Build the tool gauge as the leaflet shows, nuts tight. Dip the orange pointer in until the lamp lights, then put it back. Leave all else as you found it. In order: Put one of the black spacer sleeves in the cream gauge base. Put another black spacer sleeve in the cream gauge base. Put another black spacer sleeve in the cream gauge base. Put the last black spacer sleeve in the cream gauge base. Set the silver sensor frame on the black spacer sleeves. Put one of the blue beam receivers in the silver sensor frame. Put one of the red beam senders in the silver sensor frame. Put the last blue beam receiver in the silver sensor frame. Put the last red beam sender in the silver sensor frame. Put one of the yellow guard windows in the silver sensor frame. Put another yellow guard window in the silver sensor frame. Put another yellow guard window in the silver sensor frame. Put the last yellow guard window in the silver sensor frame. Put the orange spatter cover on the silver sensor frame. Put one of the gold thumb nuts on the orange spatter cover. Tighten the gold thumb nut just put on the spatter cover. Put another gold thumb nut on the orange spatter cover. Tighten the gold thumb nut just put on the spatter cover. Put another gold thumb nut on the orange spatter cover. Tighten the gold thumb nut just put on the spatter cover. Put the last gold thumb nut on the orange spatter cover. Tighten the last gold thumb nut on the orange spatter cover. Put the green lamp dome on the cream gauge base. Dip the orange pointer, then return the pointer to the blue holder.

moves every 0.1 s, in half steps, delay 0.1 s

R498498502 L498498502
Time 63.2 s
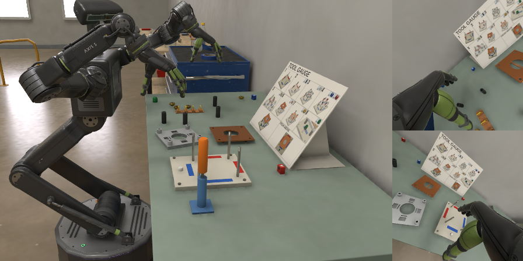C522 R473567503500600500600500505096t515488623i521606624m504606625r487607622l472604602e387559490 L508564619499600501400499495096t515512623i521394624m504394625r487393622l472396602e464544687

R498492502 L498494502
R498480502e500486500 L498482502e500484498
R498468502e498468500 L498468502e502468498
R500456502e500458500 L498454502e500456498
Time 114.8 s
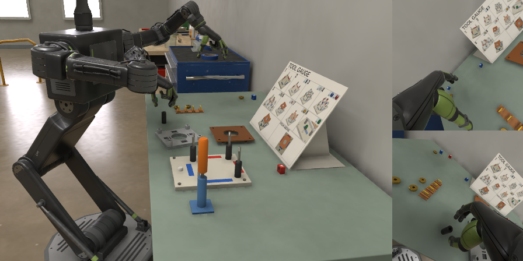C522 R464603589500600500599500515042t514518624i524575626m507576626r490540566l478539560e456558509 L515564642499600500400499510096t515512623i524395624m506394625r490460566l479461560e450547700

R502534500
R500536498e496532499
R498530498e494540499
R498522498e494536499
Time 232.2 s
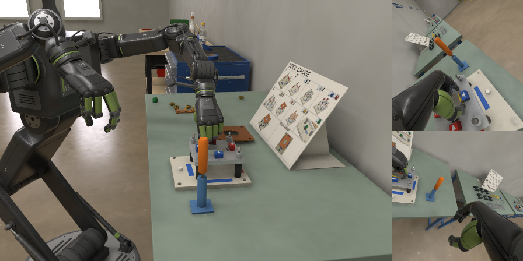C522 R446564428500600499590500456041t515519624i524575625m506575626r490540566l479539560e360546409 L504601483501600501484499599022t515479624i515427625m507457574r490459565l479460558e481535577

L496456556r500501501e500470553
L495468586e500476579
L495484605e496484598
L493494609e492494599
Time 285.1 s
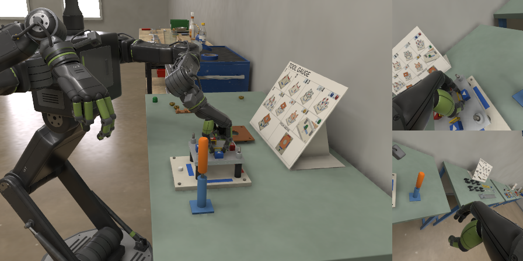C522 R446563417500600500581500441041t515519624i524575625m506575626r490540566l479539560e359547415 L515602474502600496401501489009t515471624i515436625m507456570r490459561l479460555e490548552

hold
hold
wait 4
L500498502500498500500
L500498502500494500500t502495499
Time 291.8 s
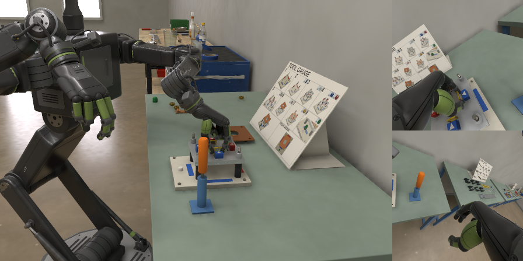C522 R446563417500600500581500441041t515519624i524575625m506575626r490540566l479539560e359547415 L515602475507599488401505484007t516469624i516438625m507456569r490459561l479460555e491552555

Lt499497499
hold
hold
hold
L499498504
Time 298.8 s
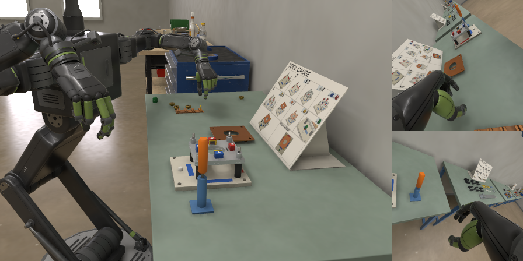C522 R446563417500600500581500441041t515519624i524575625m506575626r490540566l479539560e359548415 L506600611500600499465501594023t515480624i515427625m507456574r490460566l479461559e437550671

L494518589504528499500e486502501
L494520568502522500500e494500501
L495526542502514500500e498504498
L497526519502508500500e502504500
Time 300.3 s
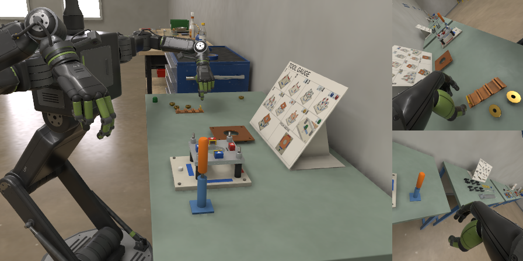C522 R446563417500600499581500441041t515519624i524575625m506575626r490540566l479539560e359547415 L504607630501600500485500599023t515480624i515427625m507456574r490460566l479461559e433551672

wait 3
L500514500
L498532500
L498542500502498502500
L498542500
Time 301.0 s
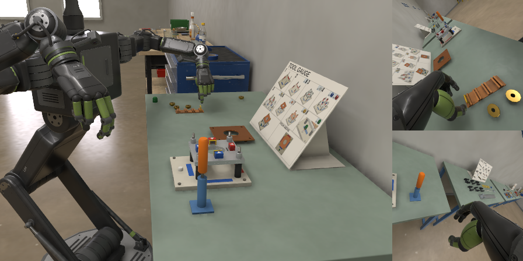C522 R446563417500600499581500441041t515519624i524575625m506575626r490540566l479539560e359547415 L504612630501600500485500599023t515480624i515427625m507456574r490460566l479461559e433551672

L498534500
L498522498
L500510498
hold
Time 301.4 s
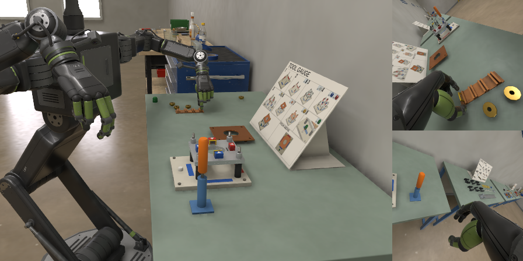C522 R446563417500600499581500441041t515519624i524575625m506575626r490540566l479539560e359547415 L504618630500600501484499599023t515480624i515427625m507456574r490460566l479461559e434551672

L500500500
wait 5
Lt500496500i500504500
hold
hold
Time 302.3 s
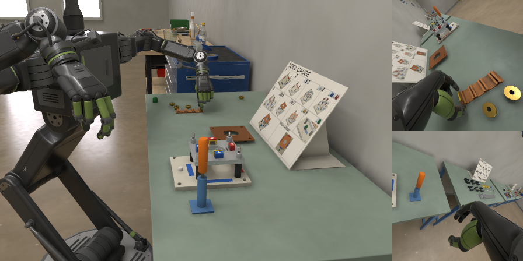C522 R446563417500600499581500441041t515519624i524575625m506575626r490540566l479539560e359547415 L504619630501600501484499599022t515479624i515427625m507456574r490460566l479461559e435551672

Lt500496500i500503500m499500501
Li500503500
Lt500497500i500503500
Lt499497500i499503500
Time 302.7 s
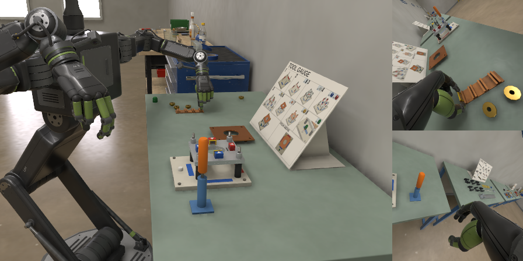C522 R446563417500600499581500441041t515519624i524575625m506575626r490540566l479539560e359547415 L504619630501600501484499599014t515474624i516432625m506456574r490460566l479461559e435551672

Lt499496500i499503500
Li500504500
Lt500496500i500504500
Lt501500500i500501500
Lt501497499i500503499m500500498r500500499l500500499
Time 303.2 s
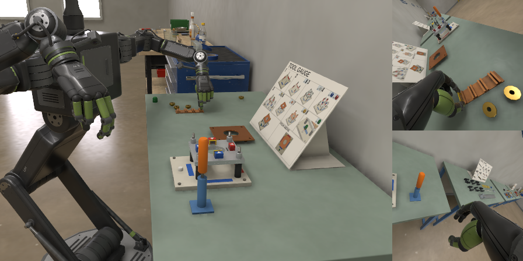C522 R446563417500600499581500441041t515519624i524575625m506575626r490540566l479539560e359547415 L504619630501600501484499599010t515471624i515435625m506456574r490460566l479461559e435551672

Lm500500497r500500497l500500498
Lt500495499i500504499
Lm500500497r500500497l500500498
Lr500499498
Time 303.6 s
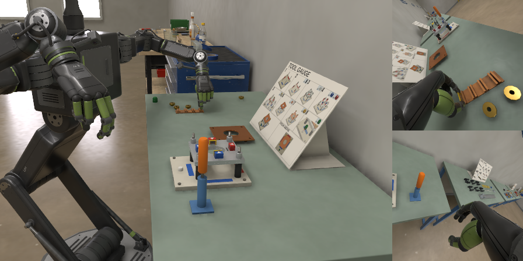C522 R446563417500600499581500441041t515519624i524575625m506575626r490540566l479539560e359547415 L504619630501600501484499599009t515470624i515436625m506456572r490460564l479461557e435551672

Lt500496499
L500488498m500500499
L499468496
L504456475
L510456441
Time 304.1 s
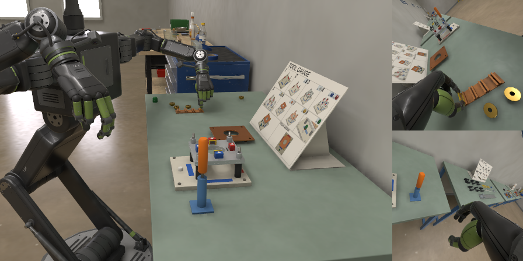C522 R446563417500600499581500441041t515519624i524575625m506575626r490540566l479539560e359547415 L504616630501600501484499599009t515470624i515435625m506456570r490459562l479461556e434551672

L513462414
L513468402
L514472398498500500500
L514474398
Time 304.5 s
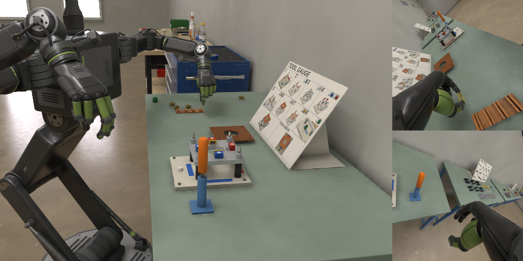C522 R446563417500600499581500441041t515519624i524575625m506575626r490540566l479539560e359547415 L506608616501600501484499599009t515470624i515435625m506456570r490459562l479461556e440550671

L513476396
L515478394
L515480394
L513482396
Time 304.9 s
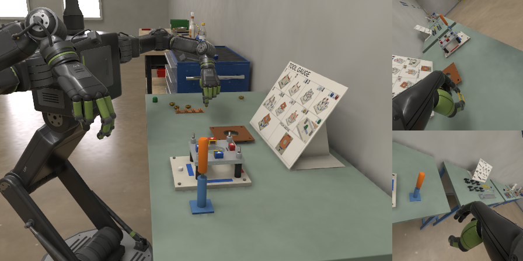C522 R446563417500600499581500441041t515519624i524575625m506575626r490540566l479539560e359547415 L509603590500600501484499599009t515470624i515435625m506456570r490459562l479461556e455550665

Re502500500 L513482396e578488451
L513480396
L514480398
L514482398
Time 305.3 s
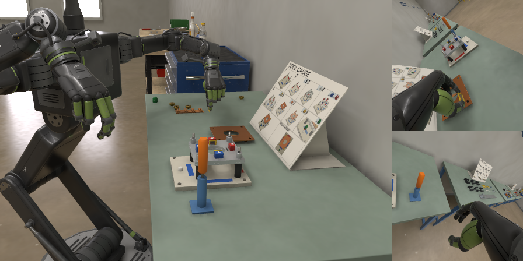C522 R446563417500600499581500441041t515519624i524575625m506575626r490540566l479539560e359547415 L512599570500600501484499599009t515470624i515435625m506456570r490459562l479461556e473548654

L514482398
L514480398
L512480400500502498500e556482415
L512480398e549478412
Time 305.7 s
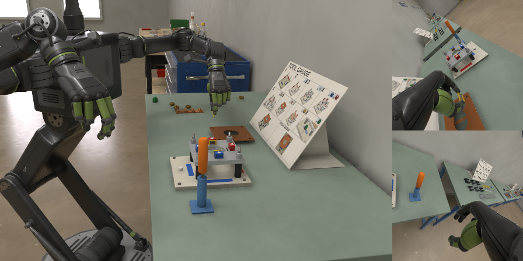C522 R446563417500600499581500441041t515519624i524575625m506575626r490540566l479539560e359547415 L515596546500600501484499599009t515470624i515435625m506456570r490459562l479461556e488546638

L512482398e542482409
L512482398e536486406
L512484400e529490403
L515486402e521492405
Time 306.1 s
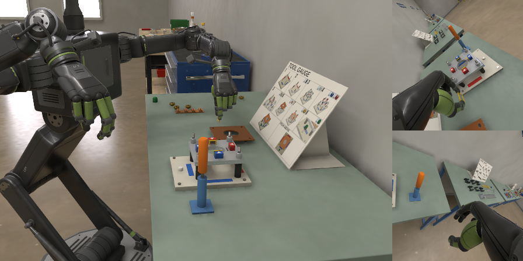C522 R446563417500600500581500441041t515519624i524575625m506575626r490540566l479539560e359547415 L518592520500600501485499599009t515470624i515435625m506456570r490459562l479461556e497542617

L515488404e515496404
L513494406e509500403
L511502415e502506412
L509508427498500498500e498508423
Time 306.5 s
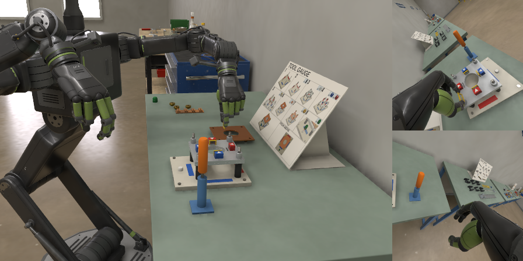C522 R446563416500600500581500441041t515519624i524575625m506575626r490540566l479539560e359547415 L521590501500600502485499599009t515470624i515435625m506456570r490459562l479461556e501540595

L507516450
L504522475
L501520494
L500510502t499497499i501504499l500500499
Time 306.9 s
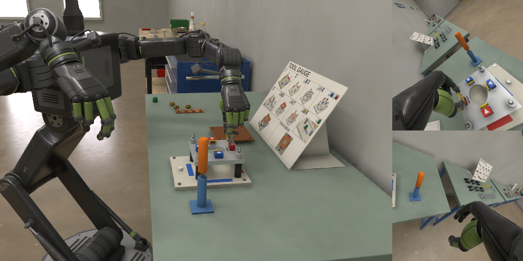C522 R446563416500600500581500441041t515519624i524575625m506575626r490540566l479539560e359547415 L523593486500600501485499599009t515470624i515435625m506456570r490459562l479461556e500543582

hold
hold
hold
hold
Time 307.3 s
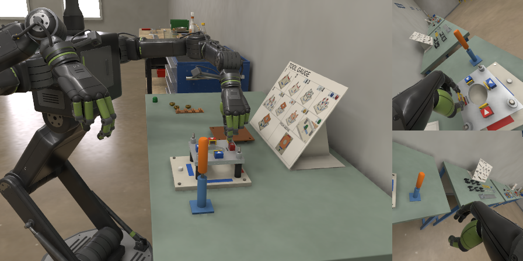C522 R446563417500600500581500441041t515519624i524575625m506575626r490540566l479539560e359547415 L523595486501600501485499599010t514471624i516436625m506456570r490459562l479461556e500544582

hold
L497496505
hold
Lt501496500
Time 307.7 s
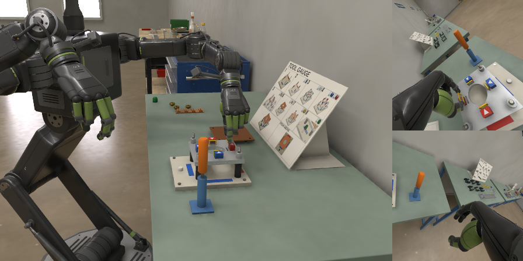C522 R446563417500600500581500441041t515519624i524575625m506575626r490540566l479539560e359547415 L523595486501600501485499599010t514471624i516436625m506456570r490459562l479461556e500544582

L499498504
hold
hold
hold
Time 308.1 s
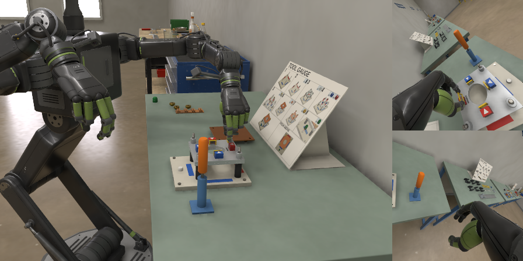C522 R446563417500600500581500441041t515519624i524575625m506575626r490540566l479539560e359547415 L523595486501600501485499599009t514471625i516436625m506456570r490459562l479461556e500544583

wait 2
L498500500500494500500
L498504498500490500500
L498504500
L500508502
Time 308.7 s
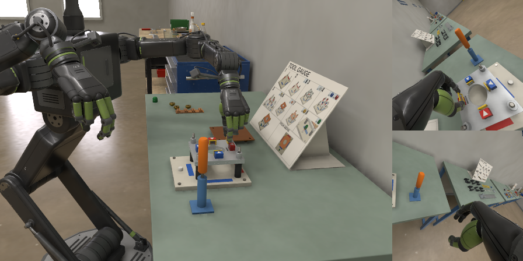C522 R446563417500600500581500441041t515519624i524575625m506575626r490540566l479539560e359547415 L522595486501600501481499598009t514470625i516436625m506456570r490459562l479461556e500543582

L500518502
L498524502t502496499
L498516502
hold
